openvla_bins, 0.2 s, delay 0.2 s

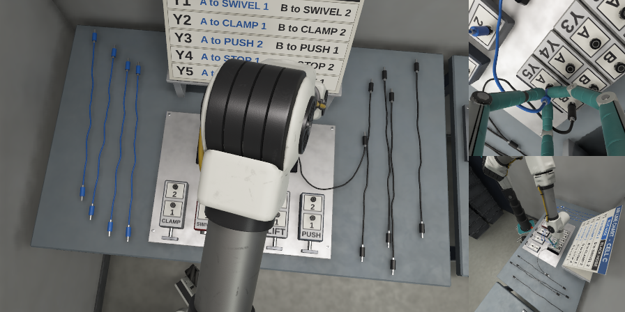R 125 -30 1033, 20 29 94, -8 -95 31, 7, tips 0 -9 199, 8 3 199, -10 7 199. Base. Camera 1083, -1 -24 -97

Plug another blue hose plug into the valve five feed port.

128 129 129 128 128 128 14 128 130 127 126 128 127 129 127 127 128 128 128
